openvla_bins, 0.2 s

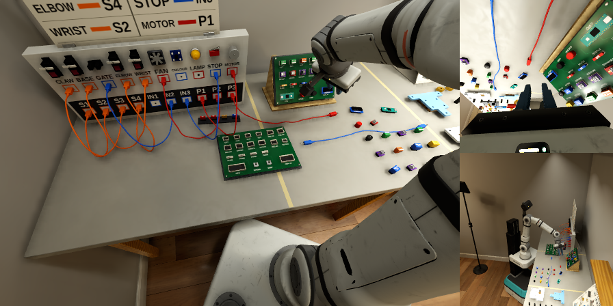R 325 -202 577, 50 12 86, -60 -67 44, 22. Base. Head 21 56. Camera 498, 0 -56 -83

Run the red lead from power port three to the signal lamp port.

144 140 147 128 135 139 51 128 128 128 128 128
